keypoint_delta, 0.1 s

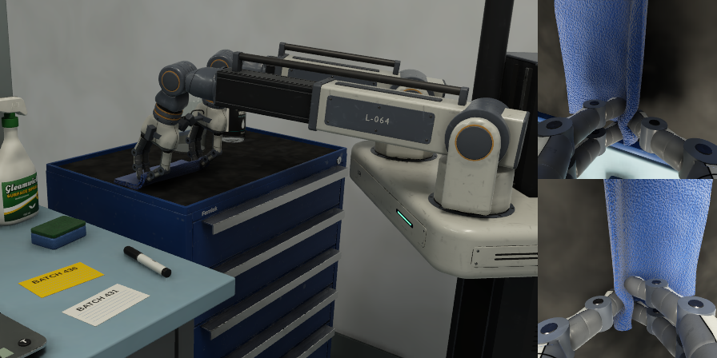R -147 448 1565, -21 97 15, -78 -26 57, 0, tips 0 -10 146, 12 6 148, -12 6 148. L -251 445 1415, -31 92 22, 75 38 -54, 0, tips 0 8 145, 12 -8 148, -12 -8 147. Camera 482, 1 30 95, 100 -4 0

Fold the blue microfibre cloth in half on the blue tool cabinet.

R501499500502501499502501499t500515491i500489493m500489493 L501498499501501499501501499t500486492i500511494m500510494
